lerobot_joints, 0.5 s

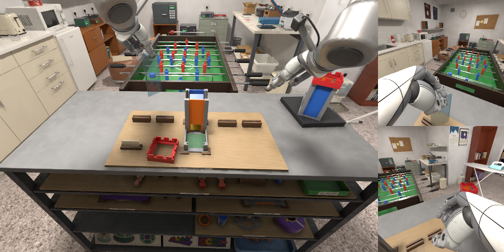R joints 107 84 -89 114 -108 65 -64, 632 -249 248, 38 43 -82, 73 -69 -3, 38, tips 14 24 134, 26 78 135, 7 78 135, -11 43 72. L joints 123 58 -105 88 -98 57 -66, 738 126 300, 38 -42 -83, -76 -66 -2, 0, tips 18 -46 133, 25 -61 133, 6 -60 132, -11 -43 71. Torso joints 655. Camera 141 0 485, 78 0 -63, 0 -100 0
{"right_j1.pos": 107.3, "right_j2.pos": 83.5, "right_j3.pos": -88.5, "right_j4.pos": 113.6, "right_j5.pos": -108.0, "right_j6.pos": 64.8, "right_j7.pos": -63.9, "right_grip.pos": 37, "right_thumb_x.pos": 14.1, "right_thumb_y.pos": 23.7, "right_thumb_z.pos": 134.3, "right_index_x.pos": 25.7, "right_index_y.pos": 77.7, "right_index_z.pos": 135.3, "right_middle_x.pos": 6.7, "right_middle_y.pos": 78.1, "right_middle_z.pos": 134.9, "right_ring_x.pos": -10.9, "right_ring_y.pos": 43.4, "right_ring_z.pos": 71.8, "left_j1.pos": 122.7, "left_j2.pos": 58.2, "left_j3.pos": -105.4, "left_j4.pos": 88.5, "left_j5.pos": -98.5, "left_j6.pos": 57.3, "left_j7.pos": -66.1, "left_grip.pos": 0, "left_thumb_x.pos": 17.9, "left_thumb_y.pos": -46.0, "left_thumb_z.pos": 133.1, "left_index_x.pos": 24.5, "left_index_y.pos": -61.3, "left_index_z.pos": 133.3, "left_middle_x.pos": 6.2, "left_middle_y.pos": -60.0, "left_middle_z.pos": 131.6, "left_ring_x.pos": -10.9, "left_ring_y.pos": -43.5, "left_ring_z.pos": 71.2, "t1.pos": 655.4}

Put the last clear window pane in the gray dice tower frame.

{"right_j1.pos": 107.2, "right_j2.pos": 83.5, "right_j3.pos": -88.5, "right_j4.pos": 113.6, "right_j5.pos": -108.0, "right_j6.pos": 64.7, "right_j7.pos": -63.9, "right_grip.pos": 37, "right_thumb_x.pos": 14.5, "right_thumb_y.pos": 24.5, "right_thumb_z.pos": 134.3, "right_index_x.pos": 25.2, "right_index_y.pos": 78.3, "right_index_z.pos": 135.4, "right_middle_x.pos": 6.7, "right_middle_y.pos": 78.7, "right_middle_z.pos": 135.0, "right_ring_x.pos": -10.9, "right_ring_y.pos": 43.4, "right_ring_z.pos": 71.9, "left_j1.pos": 129.6, "left_j2.pos": 43.0, "left_j3.pos": -108.0, "left_j4.pos": 81.0, "left_j5.pos": -95.5, "left_j6.pos": 76.5, "left_j7.pos": -45.1, "left_grip.pos": 0, "left_thumb_x.pos": 22.7, "left_thumb_y.pos": -67.3, "left_thumb_z.pos": 123.5, "left_index_x.pos": 23.6, "left_index_y.pos": -51.9, "left_index_z.pos": 129.3, "left_middle_x.pos": 5.8, "left_middle_y.pos": -51.3, "left_middle_z.pos": 127.0, "left_ring_x.pos": -10.9, "left_ring_y.pos": -43.5, "left_ring_z.pos": 71.3, "t1.pos": 655.4}
